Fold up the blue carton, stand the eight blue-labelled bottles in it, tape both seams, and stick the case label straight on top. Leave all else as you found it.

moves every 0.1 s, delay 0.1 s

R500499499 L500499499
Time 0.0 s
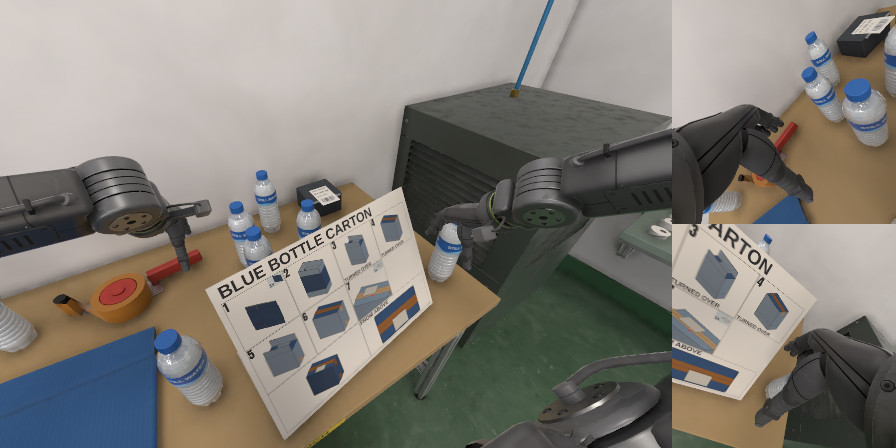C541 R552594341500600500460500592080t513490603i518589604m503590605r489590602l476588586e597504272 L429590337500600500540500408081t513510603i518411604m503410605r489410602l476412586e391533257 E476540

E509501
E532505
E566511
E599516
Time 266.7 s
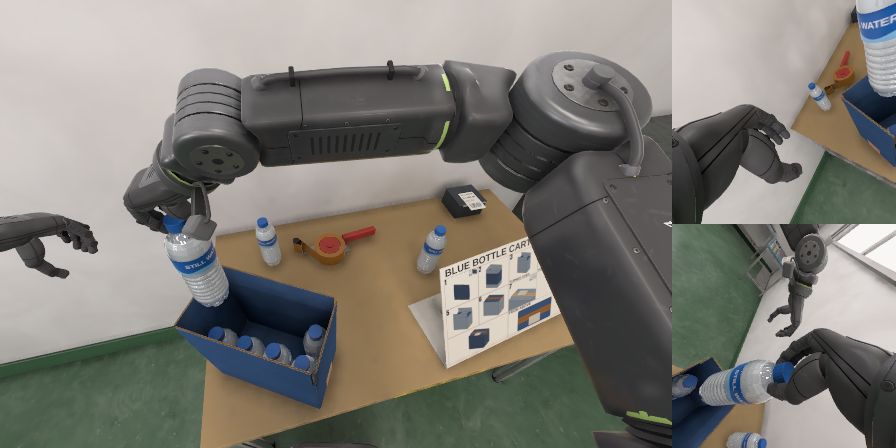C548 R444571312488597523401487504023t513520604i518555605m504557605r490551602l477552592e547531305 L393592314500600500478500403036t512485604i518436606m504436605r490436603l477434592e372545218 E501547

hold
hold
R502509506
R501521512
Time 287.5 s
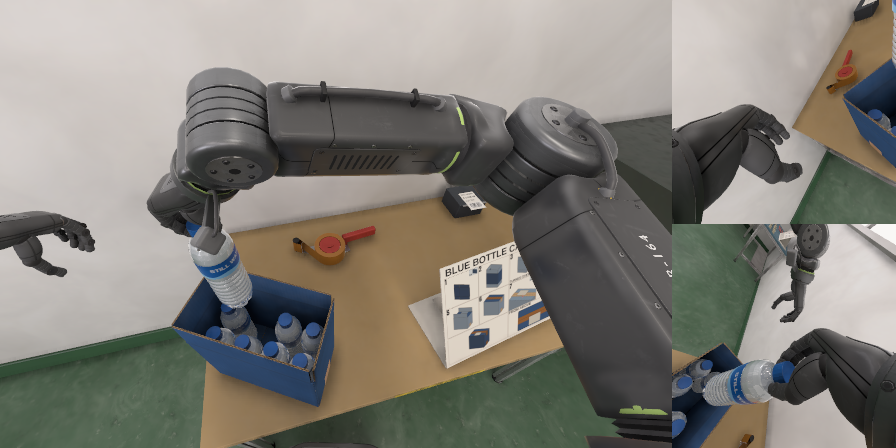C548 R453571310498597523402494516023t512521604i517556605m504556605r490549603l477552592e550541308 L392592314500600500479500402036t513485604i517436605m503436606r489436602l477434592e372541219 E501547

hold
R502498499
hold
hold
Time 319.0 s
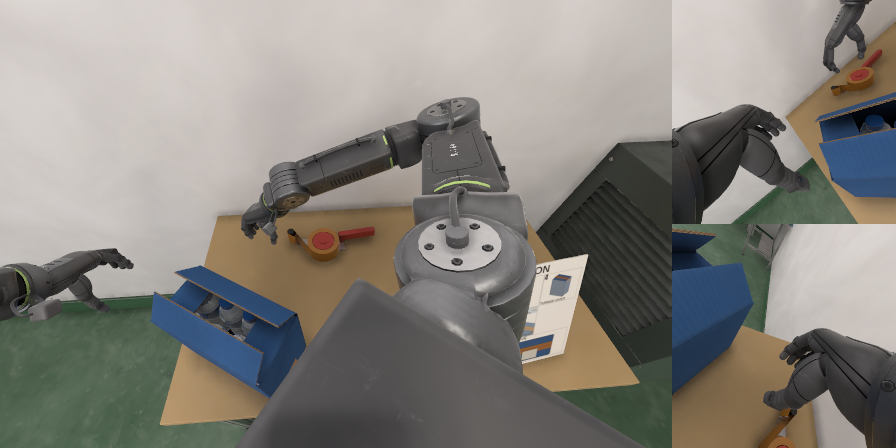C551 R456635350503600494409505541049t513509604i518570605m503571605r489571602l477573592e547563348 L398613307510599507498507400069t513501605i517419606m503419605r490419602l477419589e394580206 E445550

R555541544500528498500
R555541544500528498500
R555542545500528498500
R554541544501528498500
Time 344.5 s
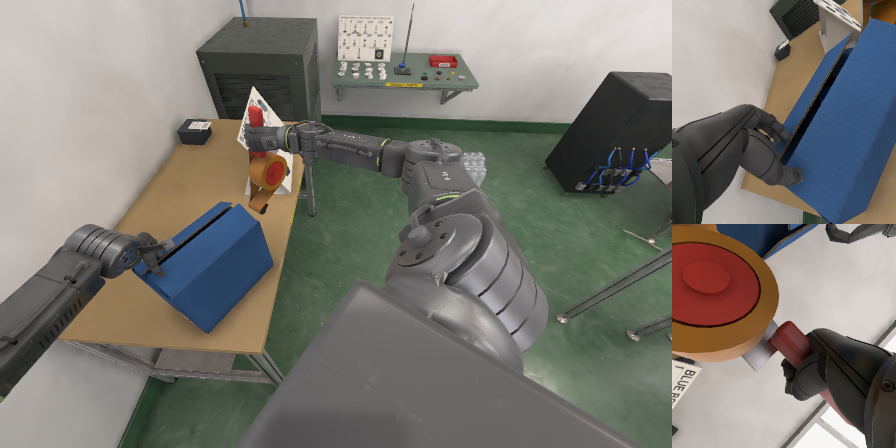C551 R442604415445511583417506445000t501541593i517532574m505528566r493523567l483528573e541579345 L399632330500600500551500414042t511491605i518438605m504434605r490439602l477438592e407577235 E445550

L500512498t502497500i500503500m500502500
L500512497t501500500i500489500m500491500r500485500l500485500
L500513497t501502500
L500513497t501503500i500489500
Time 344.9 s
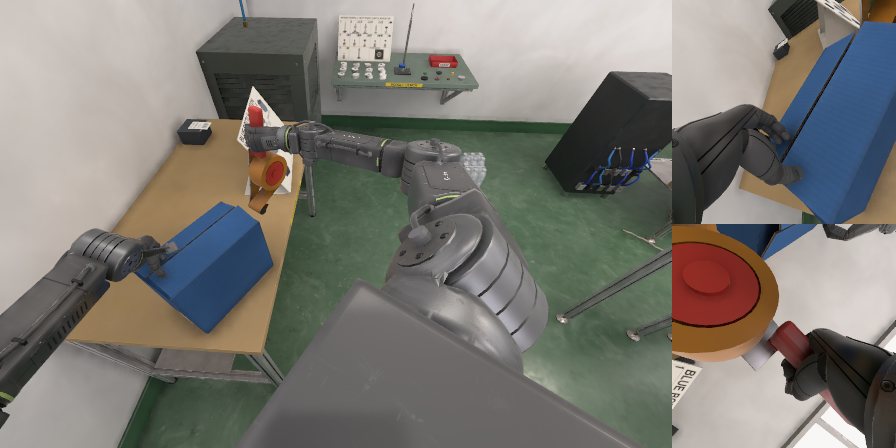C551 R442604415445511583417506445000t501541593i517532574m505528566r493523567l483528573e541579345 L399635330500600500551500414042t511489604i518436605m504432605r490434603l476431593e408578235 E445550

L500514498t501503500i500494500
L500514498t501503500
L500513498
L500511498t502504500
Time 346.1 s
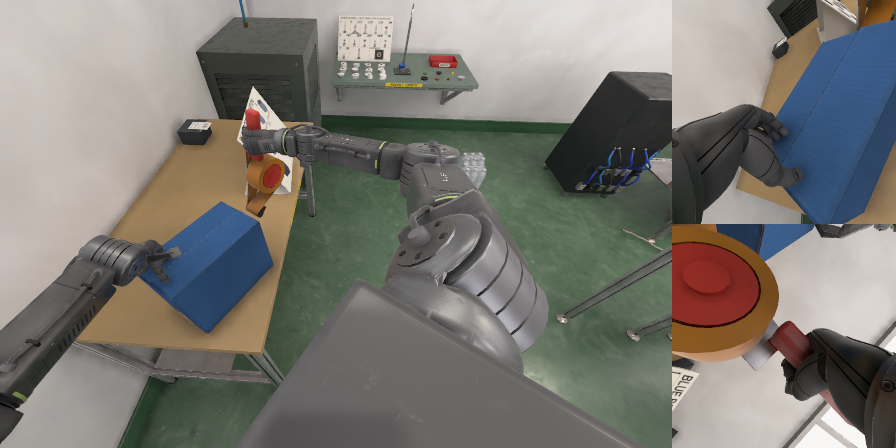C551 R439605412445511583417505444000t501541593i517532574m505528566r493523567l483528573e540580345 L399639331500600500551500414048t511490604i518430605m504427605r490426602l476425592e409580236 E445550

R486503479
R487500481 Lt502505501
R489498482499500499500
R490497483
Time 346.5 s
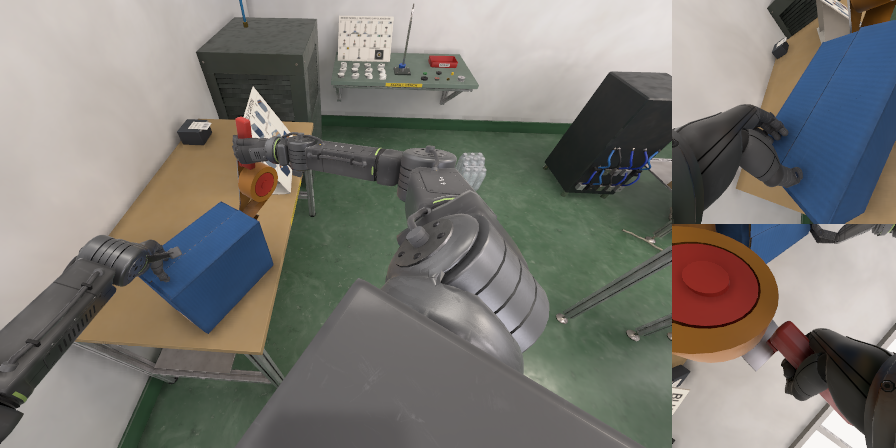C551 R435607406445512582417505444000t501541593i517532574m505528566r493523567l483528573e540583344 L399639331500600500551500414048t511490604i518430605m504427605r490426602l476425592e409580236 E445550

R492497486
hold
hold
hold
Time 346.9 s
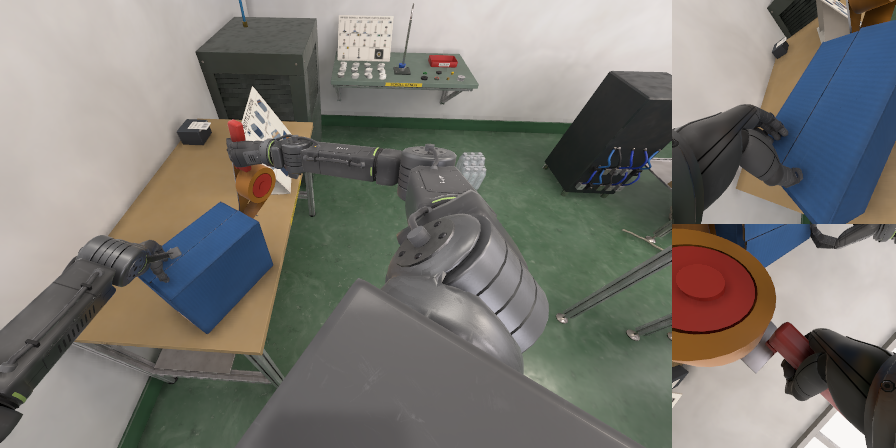C551 R433606403445511583418508444000t501541593i516531574m505528566r493523567l483529573e539582344 L399639330500600500551500414048t510490604i517431605m504427605r490426602l476425592e409580235 E445550

hold
hold
R498492494496501502500
R497485493497501501500
R496479491498501500500
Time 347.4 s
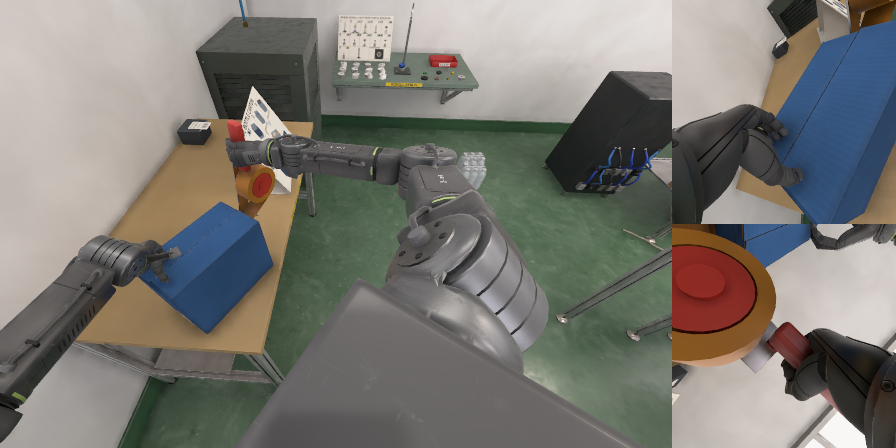C551 R432605402444511582418509444000t501541593i516531574m505528566r493523567l483529573e539582344 L399639330500600500551500414048t511490604i518431605m504427605r490426602l476425592e409580235 E445550

R495476491498501500500
R495476491498501500500
R495475491498500500500
R495476491498500500500
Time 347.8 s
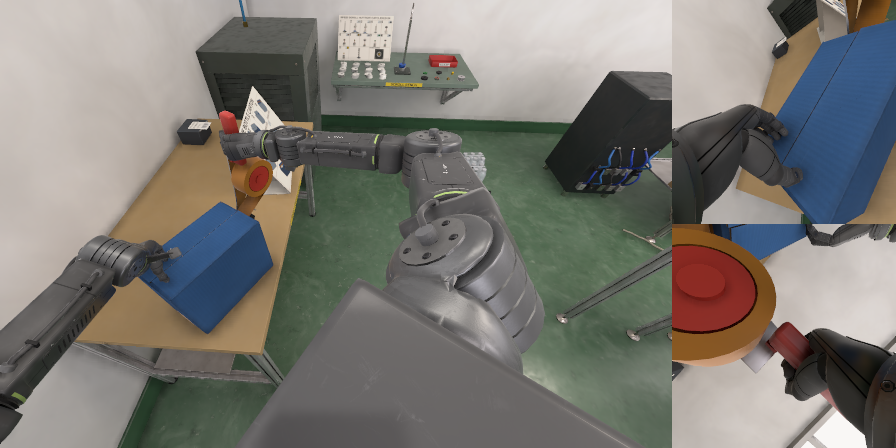C551 R431599401445509583418513444000t501541593i516531574m505528566r493523567l483529573e540576346 L399639330500600500551500414048t511490604i518430605m504427605r490426602l476425592e409580235 E445550

R495477490499501500500
R493479488500501499500
R492482486502501498500
R491484485503501497500
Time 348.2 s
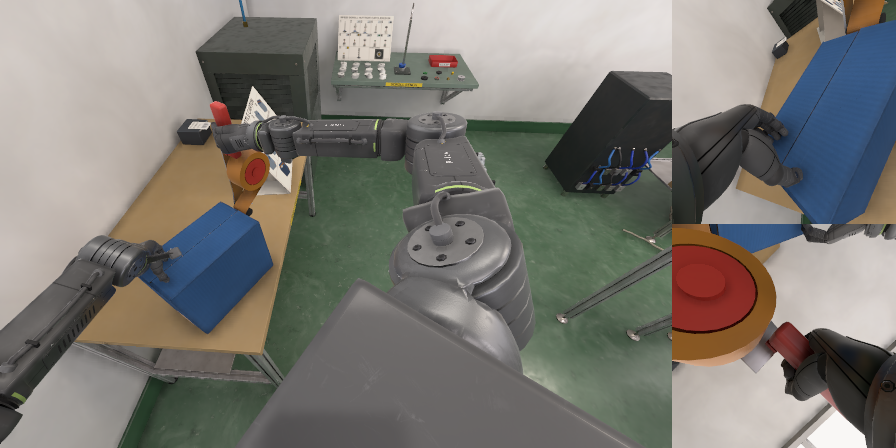C551 R430592398445507583419518444000t501541593i516531574m505528566r493523567l483529573e540569348 L399639330500600500551500414048t511490604i518430605m504427605r490426602l476425592e409580235 E445550

R491486484504501496500
R491487484504501496500
R491489485504501496500
R491493485504501496500
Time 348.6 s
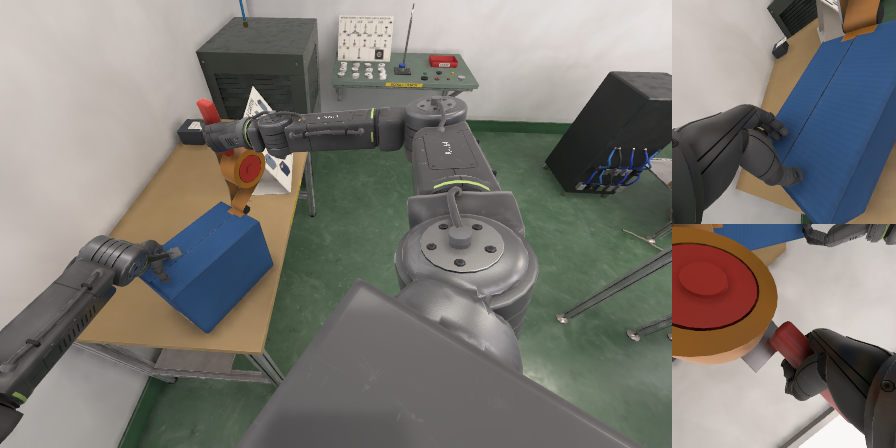C551 R427587394445504584420526446000t501541593i517531574m505528566r493523567l483529573e539563349 L399639331500600500551500414049t511490604i518430605m504427605r490426602l476425592e409580235 E445550

R490497484505500496500
R490499484505500495500
R490500484506500495500
R490501484506500495500
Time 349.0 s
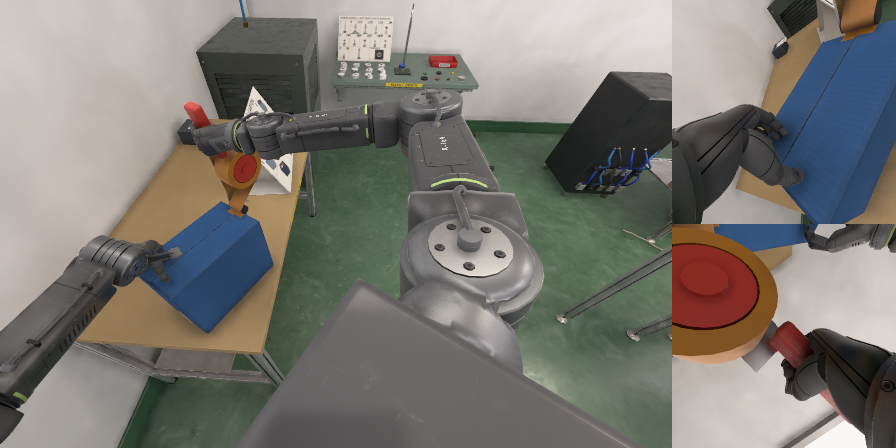C551 R424586390446501584421534449000t501541593i517531574m505528566r493523567l483529573e537560350 L399639331500600501551500414050t511491604i518430605m504426605r490426602l476425592e409580236 E445550

R490501484506500496500
R490502484505500496500
R491502484505500496500 L500505498499500500500
R490502484505501496500
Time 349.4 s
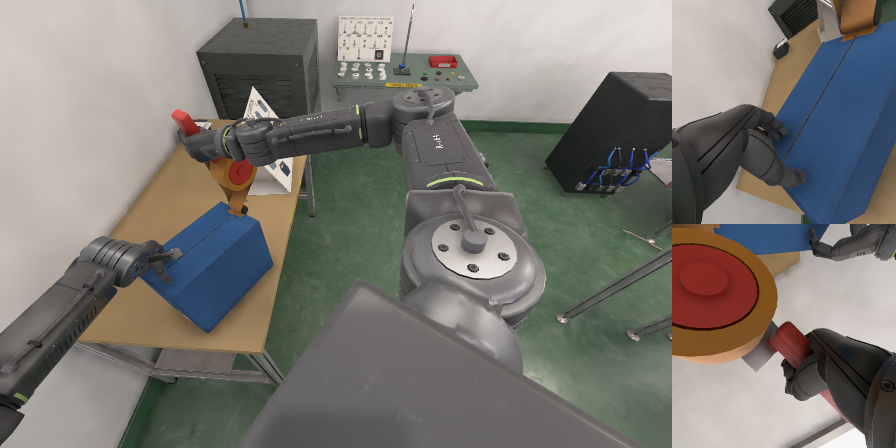C551 R421586385445497584423542452000t501541593i517531574m505528566r493523567l483529573e534560351 L399639331500600501551501414053t513493605i518429605m504426605r490426602l476425592e409581236 E445550

R490502484506501496500
R490501484506501496500
R490501484505500496500
R490502484505500496500
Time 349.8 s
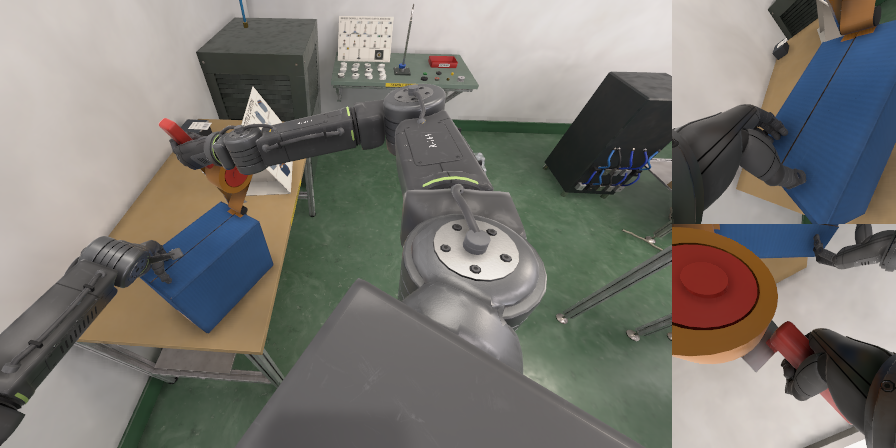C551 R418586380445493583426550456000t501541593i517531574m505528566r493523567l483529573e530559352 L399639331500600501551501414053t513494605i518429605m503426605r490426602l476425592e409581236 E445550

R490503485505500496500
R491504485505500497500
R490505485504500497500
R491506485504500497500
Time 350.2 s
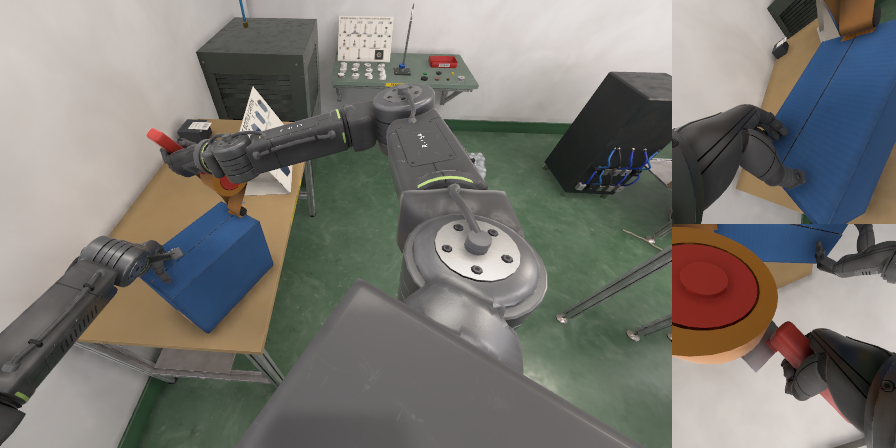C551 R415587376445490583429557459000t501541593i517531574m505528566r493523567l483529573e527559352 L399639331500600501551500414053t513494605i518429605m504426605r490426602l476425592e409580236 E445550

R490506485504500498500
R490506484503501499500
R489505483
R489504482500500500500
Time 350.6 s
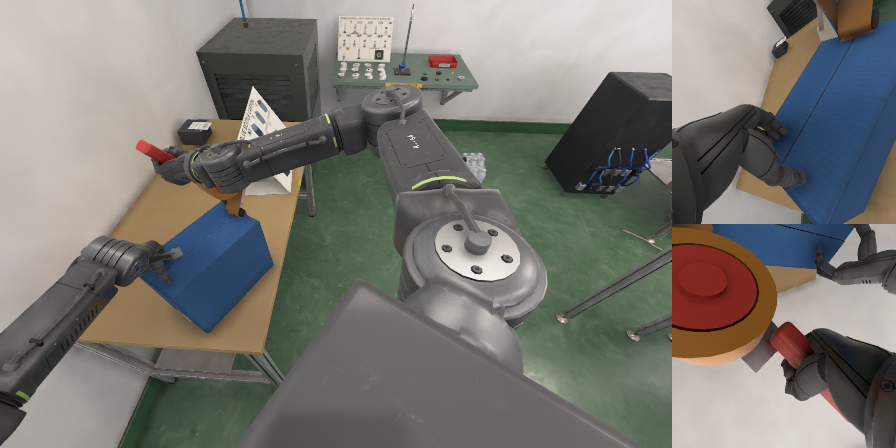C551 R411589371444487582431562462000t501541593i517531574m505528566r493523567l483529573e522560352 L399640331500600500551500414054t513494605i518428605m504426605r490426602l476425592e410581236 E445550

R489503482
R489503482499500501500
R489502483 L500503498
R492502487
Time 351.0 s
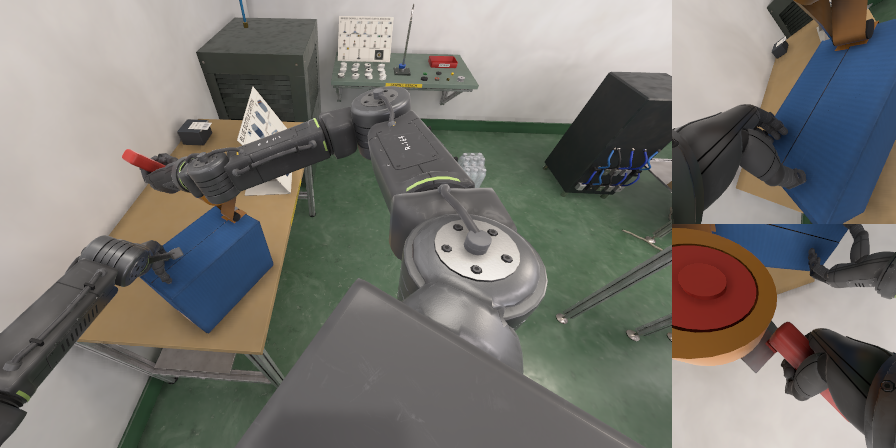C551 R408589366444487582432563463000t501541593i517531574m505528566r493523567l483529573e518560352 L399640331500600500551500414054t513493605i518428605m504426605r490426602l476425592e410580236 E445550

hold
hold
hold
hold
L500490498t500487499i500519499m500515500r500520500l500520500
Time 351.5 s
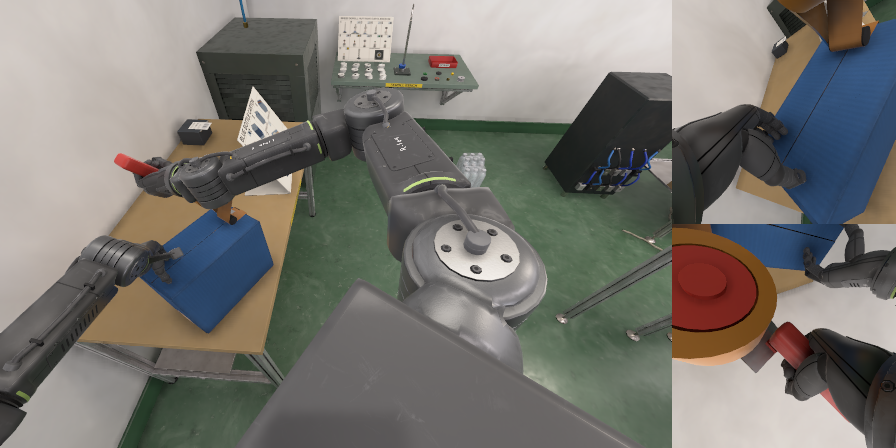C551 R406589364444487582432564464000t501541593i517531574m505528566r493523567l483529573e515561351 L399640331500600500551500414054t513493605i518428605m504426605r490426602l476425592e410580236 E445550

L501479498502500502500t501474496i500526497m500519499e492489497
L514473498508500510500t503463490i499529494m500520497
L530476497515499519500t503468487i499520493m500513496r500507499l501505499
L544484496521499527500t499511504i500494503m500499502r500502500
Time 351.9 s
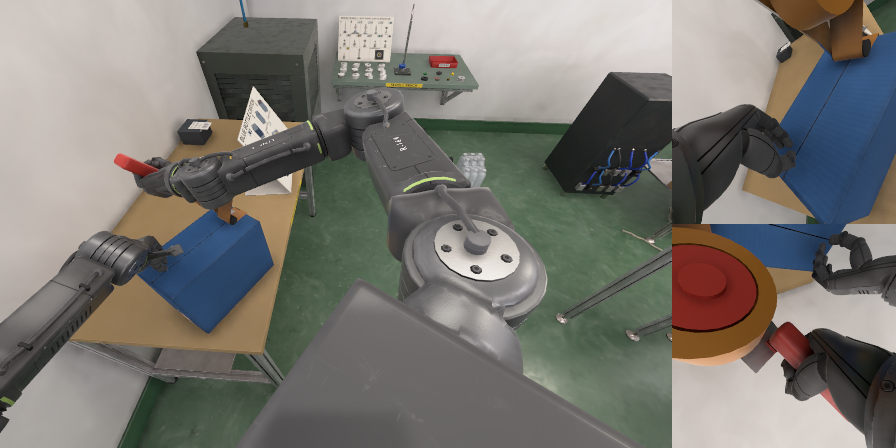C551 R406589364444487582432564464000t501541593i517531574m505528566r493523567l483529573e516561351 L401634330494600504551507414000t514464599i517456602m504446603r490446602l476444592e408578235 E445550

L549489498525498531500t499513506i501496504m500500503r500505500l500505500
L545495504527498532500t499510505m500501502r500505500e519529505
R499502498 L537500511528499532500t500500501i500503500m500504500r500505500l500505500e530535511
R495502492 L527506516527499531500t500496501i500506500m500505500r500505500l500505500e539541512
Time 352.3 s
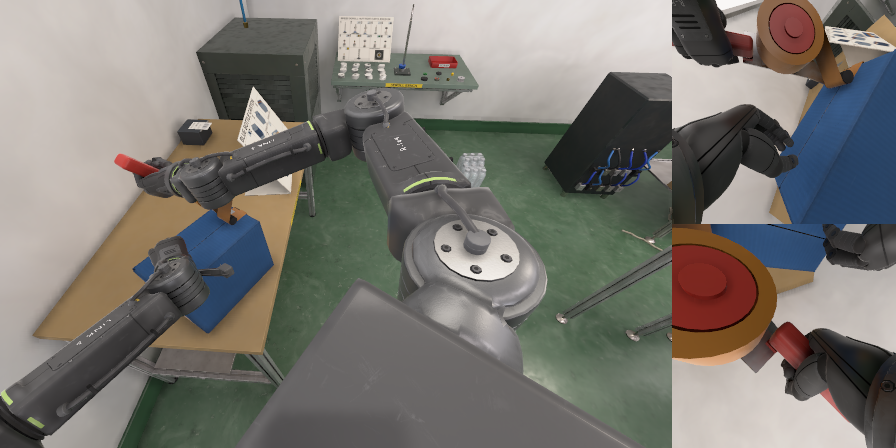C551 R406589364444487582432564464000t501541593i517531574m505528566r493523567l483529573e516561351 L414630332461587529544545423012t513474604i518451606m504448605r490451602l477449592e409584233 E445550

R494502490 L518507513520499523500t500496500i500506500m500504500r500505500l500505500e534534508
L510505507512500514500t500495500i500505500m500505500r500505500l500505500
Lt500495500m500505500
R499502497498500502500 Lt500495500m500505500
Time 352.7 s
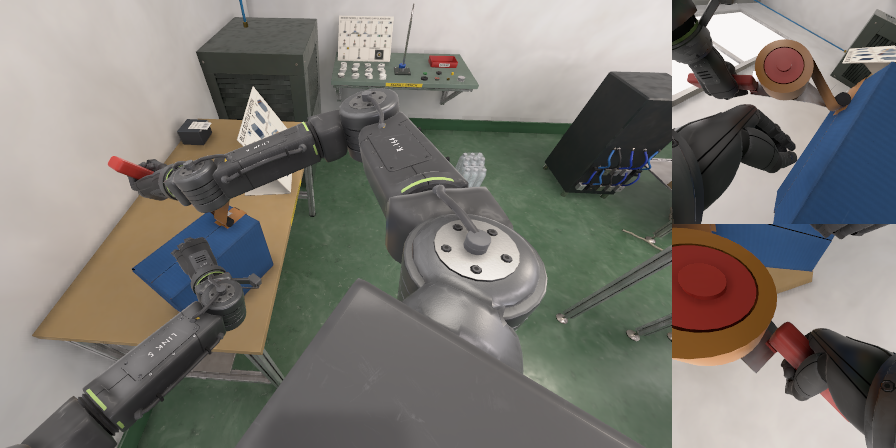C551 R405589361444487582432564464000t501541593i517531574m505528566r493523567l483529573e514561351 L419631336442568545530570435001t513469604i518457606m504454605r490457602l476455592e419595235 E445550

Lt500495500
Lt501485494i499509496m500504498
R500499499500500500500 Lt503474487i498515493m500506496
Lt505467479i498520490m501509495
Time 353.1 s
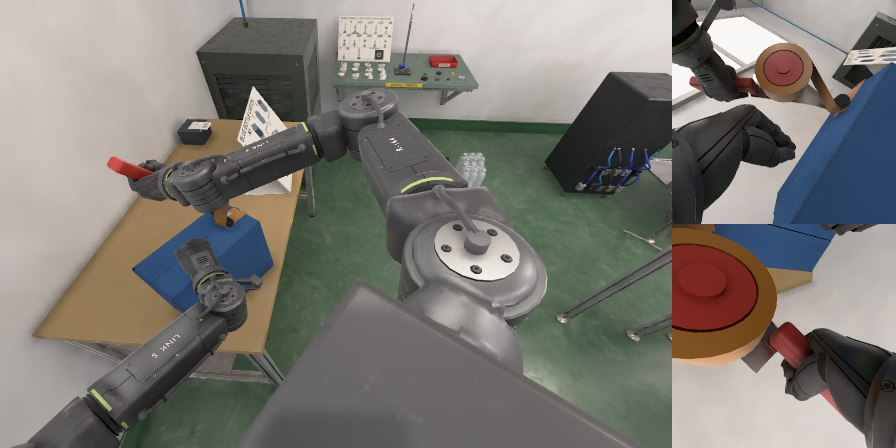C551 R405589361444487582432564464000t501541593i517531574m505528566r493523567l483529573e513561351 L419631336441567546530570435000t512463604i518458605m504458605r490458602l477457592e420595236 E445550

R500499499499500500500 Lt506468479i497520489m501509495
Lt505472480
Li498519490m498508495
R502499499 L500498498499500499500t504477484i499514493m498507497
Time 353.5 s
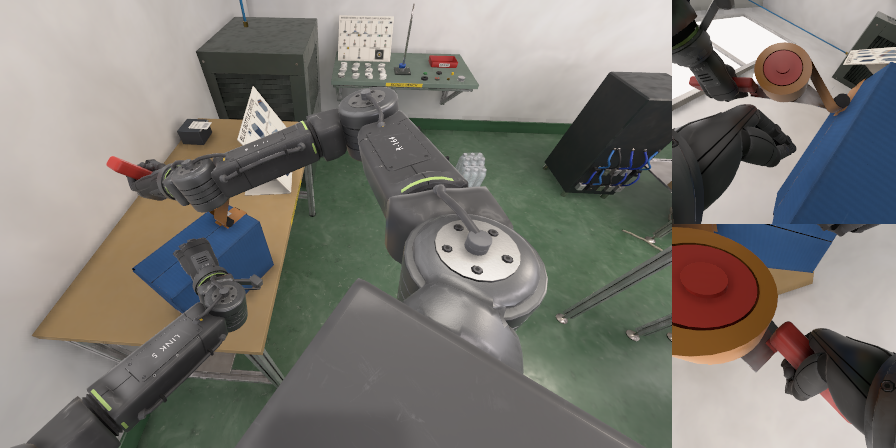C551 R405589361444487582433565464000t501541593i517531574m505528566r493523567l483529573e514560351 L419631336441567546530570435000t511458602i518460605m505458605r490458602l477457592e420595235 E445550

R505501502498501503500 L498497494496500494500t503485490i500509496m499505498e495501494
R507503504497501504500 L496495492493500491500t502493495i502505498m500502500e494505489
R502504499497501504500 L499499498500500499500t500503500i501499500m501500500e508516492
R495505490 L503506507508499510500t499511504i499495502m501498501e526525500
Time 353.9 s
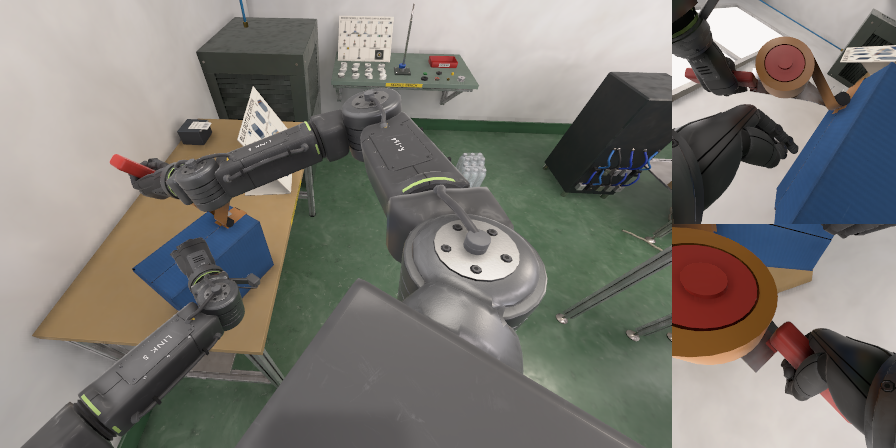C551 R406589362444487582431563463000t501541593i517531574m505528566r493523567l483529573e515561351 L419631335445572543534565432000t512453598i520463604m502459605r490458602l477457592e418596234 E445550

R489505483499500501500 L506516510511499514500e535528503
R485505479500500501500 L506523508509500511500i500498501e533525503
R484505476 L503526503e527520500
R483504474500500501500 L501526500
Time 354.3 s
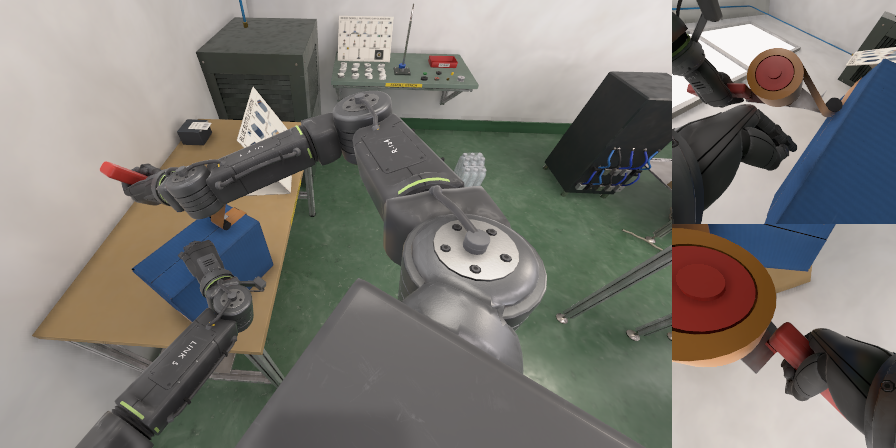C551 R402589358444486582432564464000t501541593i516531574m505528566r493523567l483529573e511562350 L419635338437561549526575439000t512456599i520459605m503458605r490458602l477457592e426604234 E445550

R483504473 L500519498t498508502i501498500
R483505473500500501500
R483505474 Li501501499r500504500l500503500
R483505474500501501500 Ll500504500
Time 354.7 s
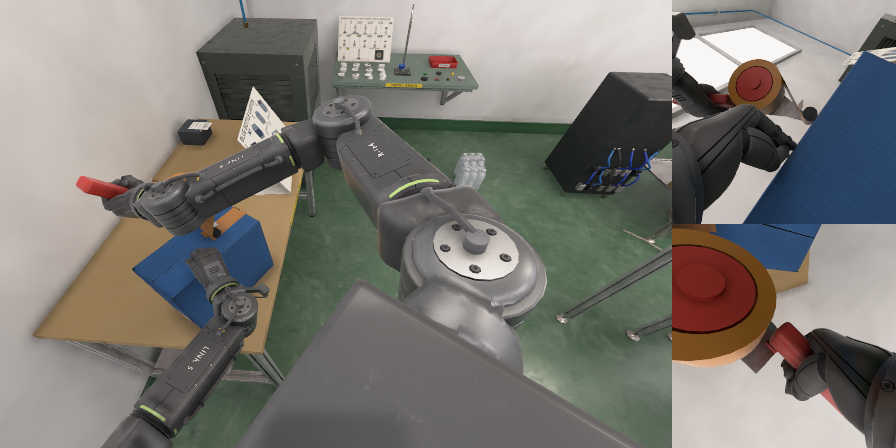C551 R397590350444485581433566466000t501541593i516531574m505528566r493523567l483529573e503563349 L420641338436559550524577441000t512457598i520458605m503459605r490458602l477457592e432607234 E445550

R483505473500501501500 Lt497507502
R482506472500500501500 Lm500499500
R482506472501500501500
R482507472501500500500 Li500501500
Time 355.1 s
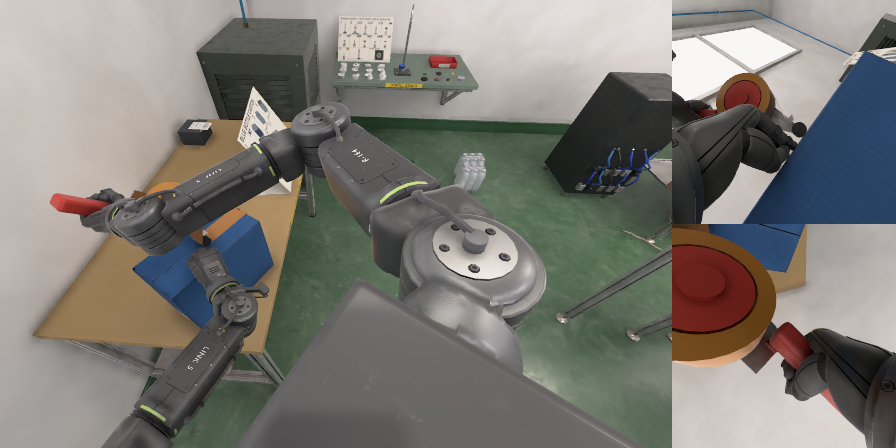C551 R391591342444484581435569468000t501541593i516531574m505528566r493523567l483529573e495564346 L420641338436559550525577441000t512457598i521459605m503459604r490462602l476460592e432607234 E445550

R482507471501500500500e472506484
R482507471501500500500e472506483
R482507471501500501500e473506482 Lm501498501
R482507472501500501500e475507482
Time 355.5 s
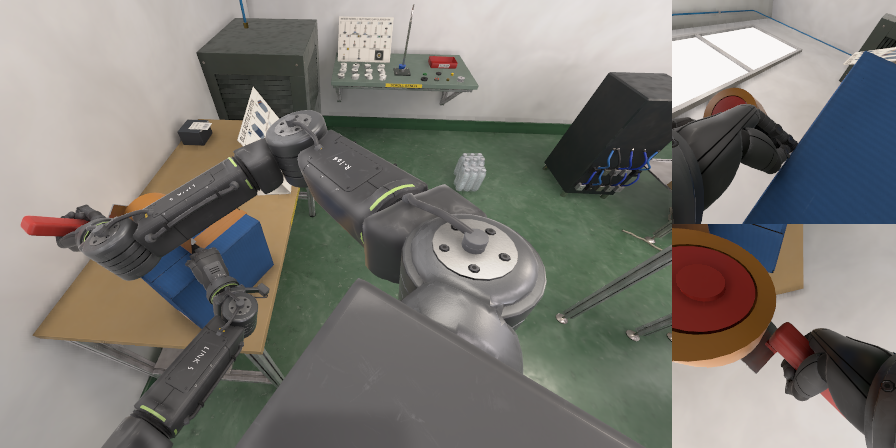C551 R385592333443482580437572472000t501541593i516531574m505528566r493523567l483529573e486565341 L420641338436559550525577441000t512458598i522458606m503460604r490462602l476460592e432607234 E445550

R482506472501500500500e474506480
R482507472501500500500e475507479
R482506472501500500500e475506478 Lm500499500
R483507473501500501500 Lt496506502
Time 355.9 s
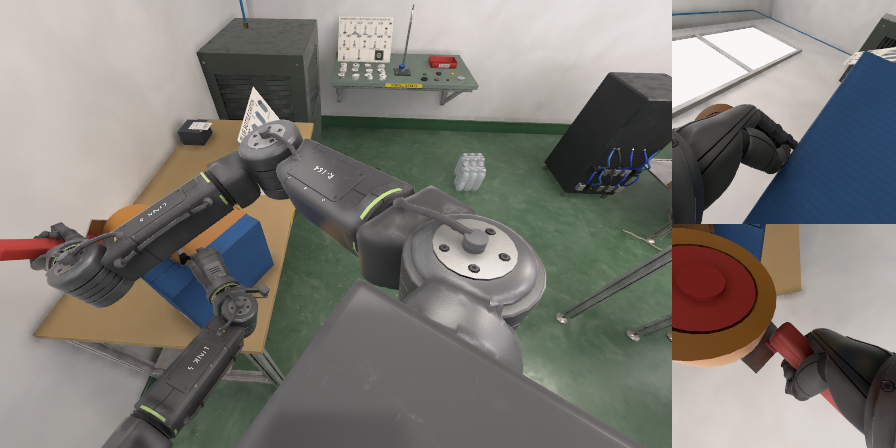C551 R379594324442480579439576475000t501541593i516531574m505528566r493523567l483529573e477566335 L420641338436559550525577441000t513458598i522458606m504460604r490462602l476460592e432607234 E445550

R484507474501500501500
R485507476501500500500
R485507477501500500500
R485508477501500500500
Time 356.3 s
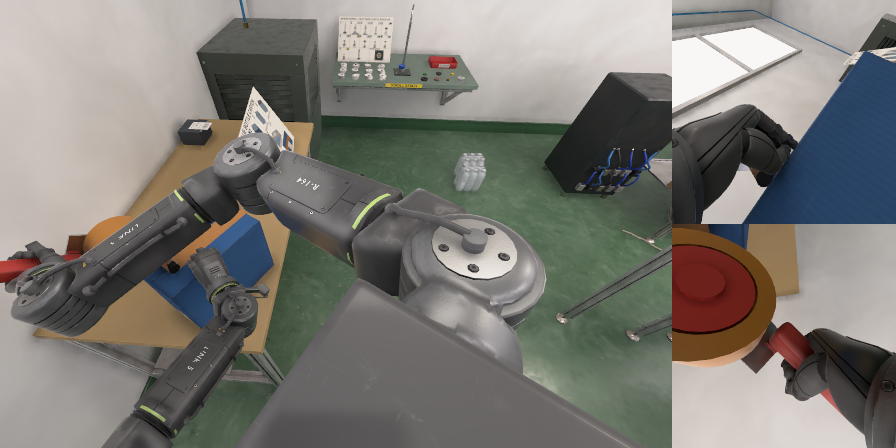C551 R374595316442478578442579479000t501541593i516531574m505528566r493523567l483529573e470567328 L420641338436559550525577441000t513459598i522457606m504460604r490462602l476460592e432607234 E445550

R486508478501500500500 Lm500498501
R486508478501500500500
R486508478501500500500
R486508477501500501500
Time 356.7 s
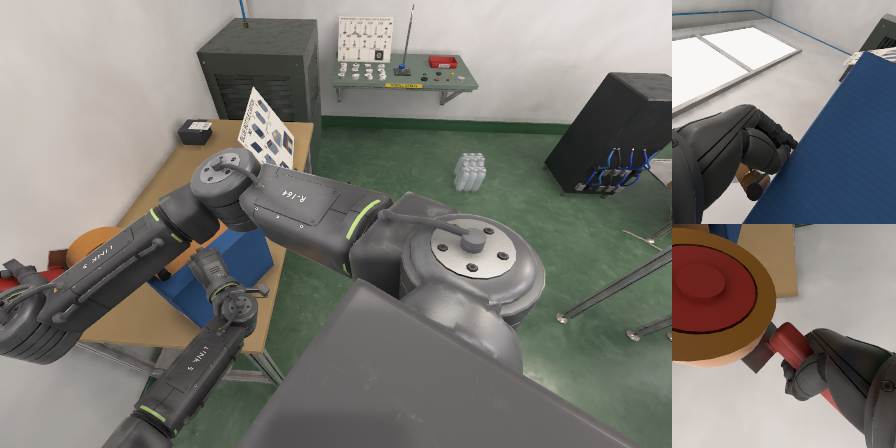C551 R369597309441476577445582483000t501541593i516531574m505528566r493523567l483529573e464568321 L420641338436559550525577441000t513459598i522457606m504460604r490462602l476460592e432607234 E445550

R486508477501500500500
R486508477501500500500
R487508479501500500500e491515475 Lt496505503
R488508481501500500500e493520475
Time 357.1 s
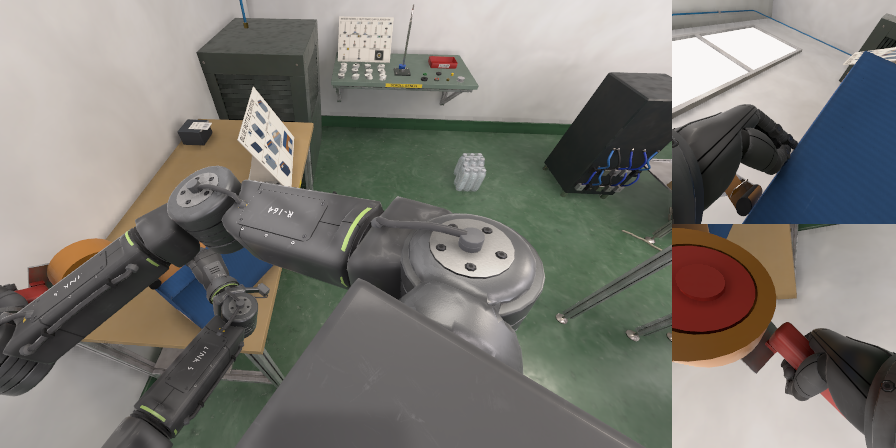C551 R364599301440474576448584488000t501541593i516531574m505528566r493523567l483529573e459570312 L420641338436559550525577441000t513459598i522457606m504460604r490462602l476460592e432607234 E445550

R491508485502500500500e495520478
R493505488505499498500e496515481
R496506491507499496500e495512482
R497508493509499494500e496511483 Li499503499
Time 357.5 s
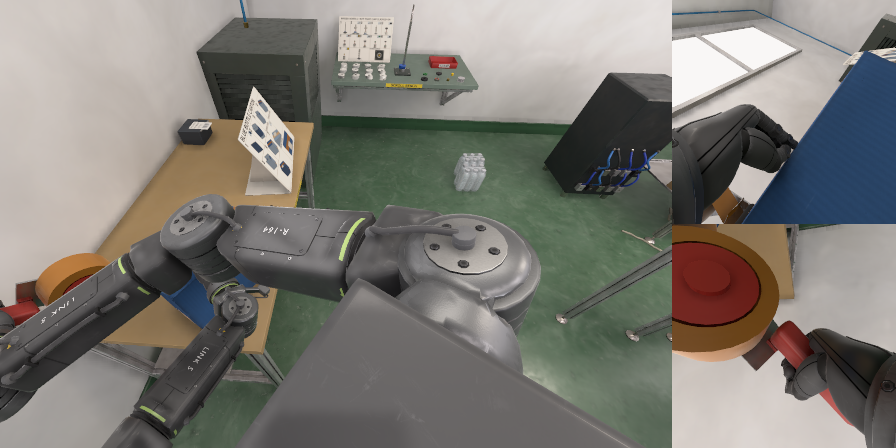C551 R361602296440472575448585490000t501542593i517532575m505529566r493523567l483528573e457575305 L420641338437559550525577441000t513458599i522457606m504460604r490462602l476460592e432607234 E445550

R500509498510500493500e499511487
R502510502510500492500e501513491
R504511505508500494500e503513495
R505512505507500495500e503513496
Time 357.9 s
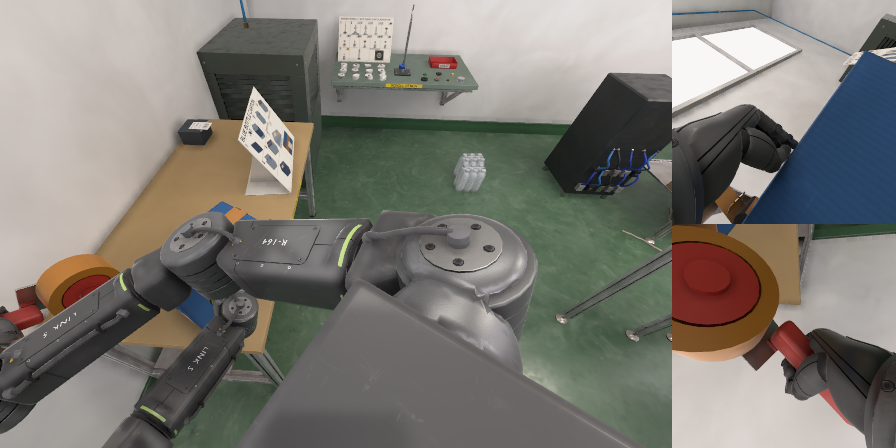C551 R360605295438469572454589499000t501542593i517532575m505529566r493523567l483528573e457579300 L420641338437559550525577441000t513458599i522457606m504460604r490462602l476460592e433607234 E445550

R504513505e504513496
R504516506e505514496
R504518508e505514496
R506520510e506514498
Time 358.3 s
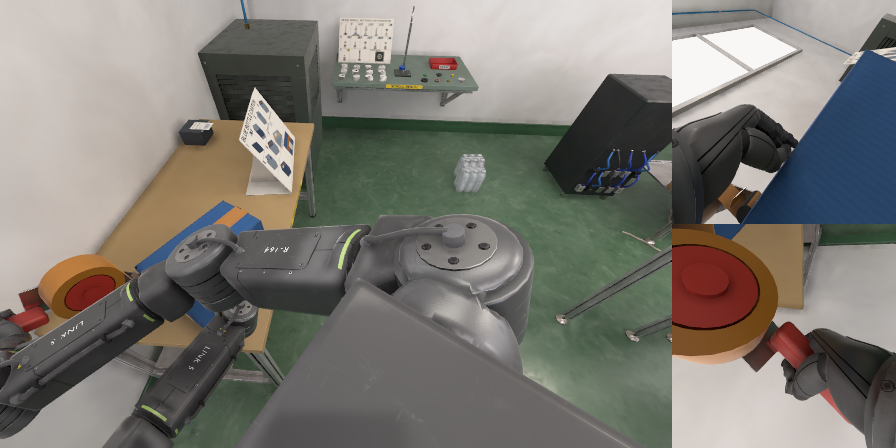C550 R360608295437468570457590503000t501541593i517531574m505529566r493523567l483528573e458583300 L420641339437559550525577441000t513459599i523456606m504460604r490462602l476460592e433607236 E445550

R506521512 Li497505498
R507523513
R507523512
R506522509
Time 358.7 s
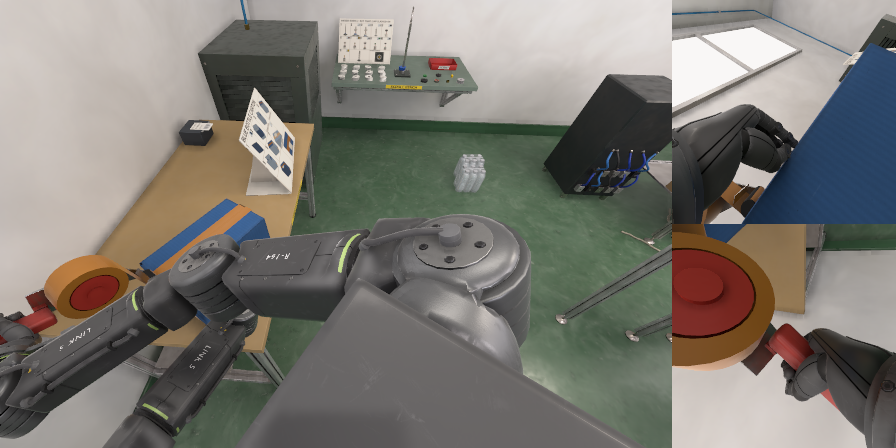C550 R360613296436467570459591506000t500540593i516530574m505528566r493523567l482529573e458586297 L420641340437559550525577441000t513459599i523455606m504460604r490462602l476460592e433607236 E445550

Li497506498
R505514509i499496492
hold
Ri499496491 Li498507498
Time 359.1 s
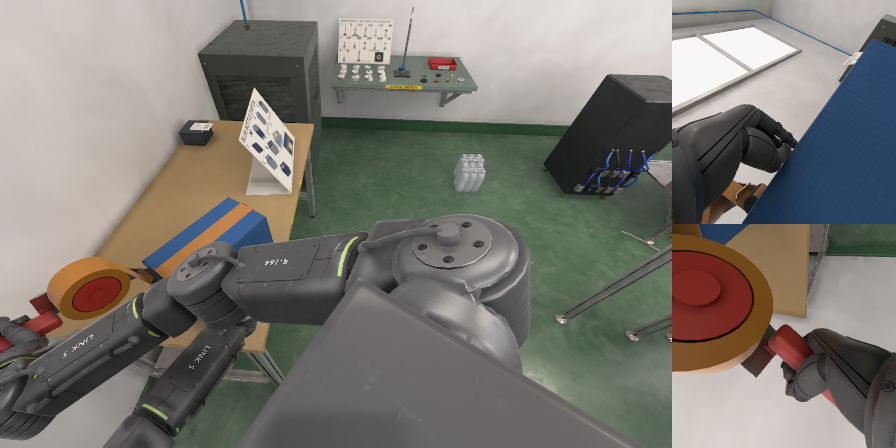C550 R360615296435467569462592509000t500540593i516530574m504528566r493523567l482529573e458587296 L420641340437559550525577441000t513459599i522455606m504460604r490462602l476460592e433607237 E445550

hold
Li497507498
R505507512i499496490
R503502513493501505500
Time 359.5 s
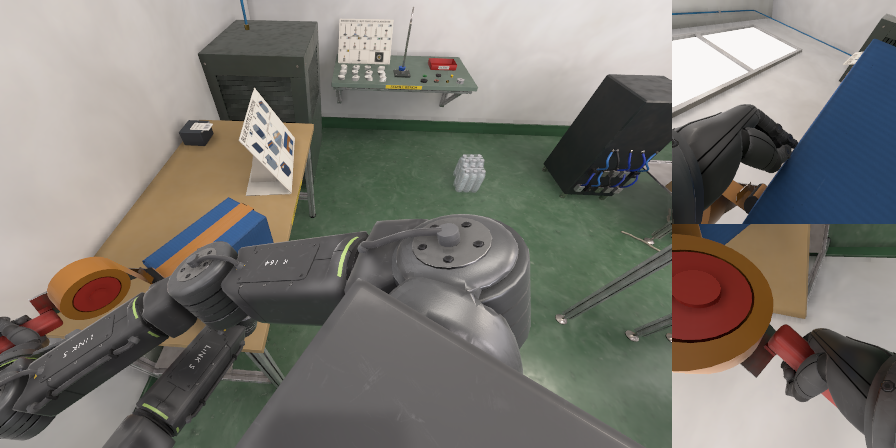C550 R360616296435467569462592509000t500540593i516530574m504528566r493523567l482529573e458587296 L420641340437559550525577441000t513459599i522456606m504460604r490462602l476460592e433607237 E445550

R501498515493503506500 Lt496504502
R500495516494504506500
R499494514
R498494511495503505500
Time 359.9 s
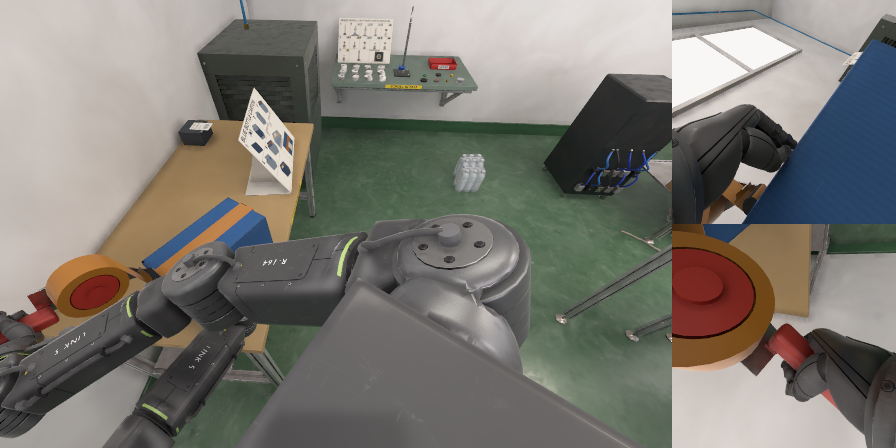C550 R359613298438467571461592509000t500540593i516530573m504528566r493523567l482529573e457586294 L420641339437559550525577441000t513459599i521457606m504460604r490462602l476460592e433607236 E445550

R498494508
R498494504
hold
R500497501
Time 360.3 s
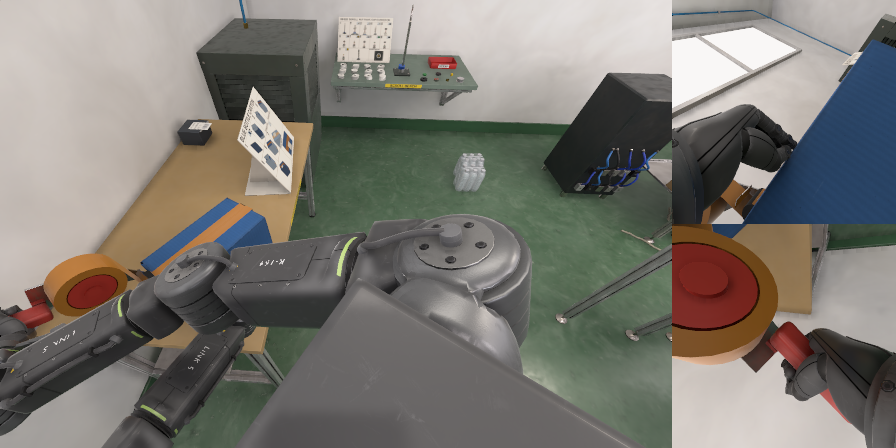C551 R358611298441468574460591507000t501542593i517532573m505529566r493523567l483528573e456585292 L420641339437559550525577441000t513459599i521457606m504460604r490462602l476460592e432607235 E445550

Rt505524486 Lt497501501i498507497m500499500
Rt504524485 Li497507497
Rt504525484 Lt498501501
Rt504525484 Lt499501502
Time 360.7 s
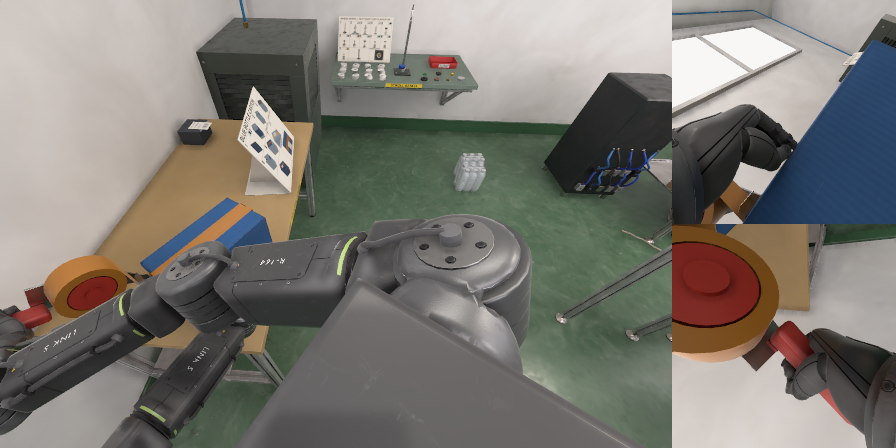C551 R357611298441468574457590505000t500542593i517532573m505529566r493523567l483528573e457585292 L420641338437559550525577441000t513458600i521457606m504459604r490462602l476460592e432607234 E445550

R501499501501500499500t504525484
Lm500501500
R502499501 Lt500501501i497508497m500501500
R503499502 Lt499504502i498507498m499500500
R505498504501500498500 Lm500499500
R505498505 Lt499504502i498506498m500499500
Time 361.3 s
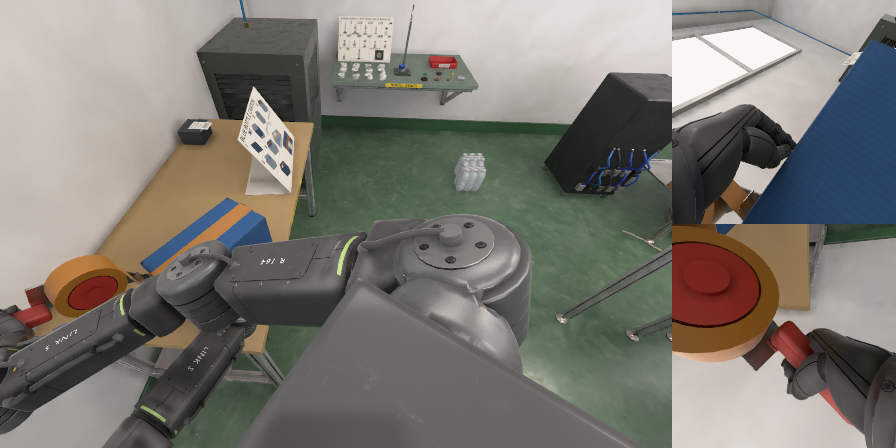C551 R358611298441467574457590506000t499542592i517532573m505529566r493523567l483528573e457585292 L420641338437559550525577441000t512458601i520456606m503459605r490462602l476460592e432607234 E445550

R505498505 Lt500501500i498508497m501500499
hold
Lt500501501i498508497m500501500
R502499502 Lt500501501i497508497
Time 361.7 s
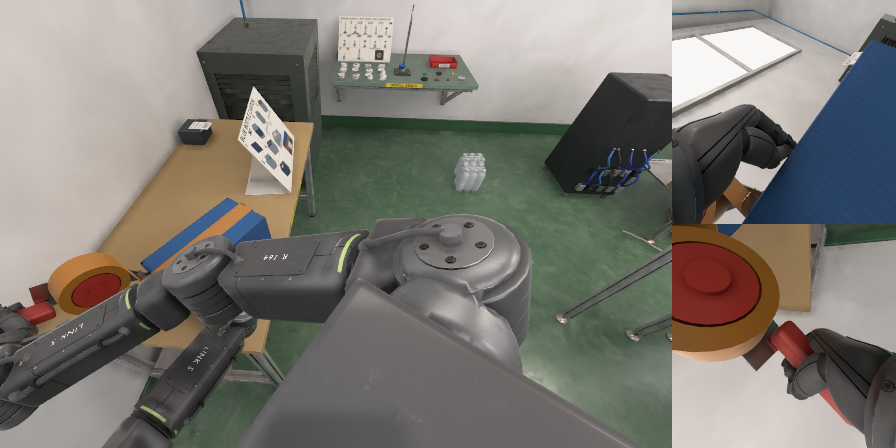C551 R359610299441468574457590506000t499542592i517532573m505529566r493523567l483528573e457585294 L420641338437559550525577441000t513458600i521457606m504458604r490462602l476460592e432607234 E445550

Li496508497
Lt501500501
hold
R502501502
R502504503
R503508503
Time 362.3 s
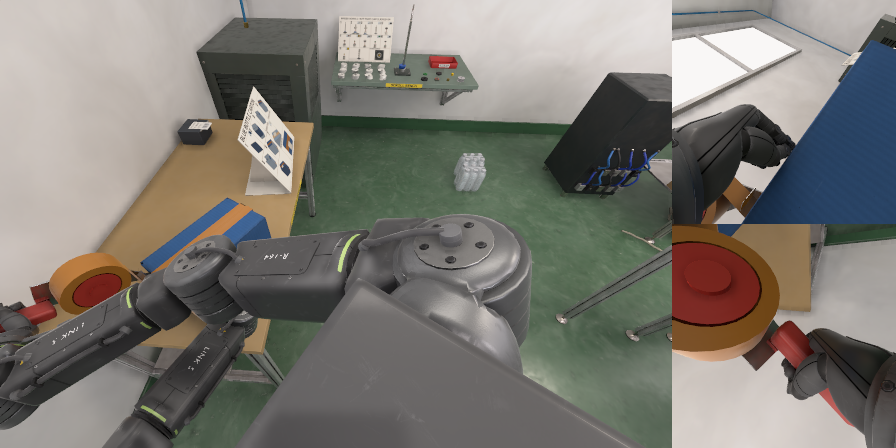C551 R359610300441468574457590505000t499542592i517532573m505529566r493523567l483528573e457585295 L420641338437559550525577440000t512457601i519456606m503458605r490462602l476460592e433607234 E445550

R502510502
R502511502
R502512502
R502512502
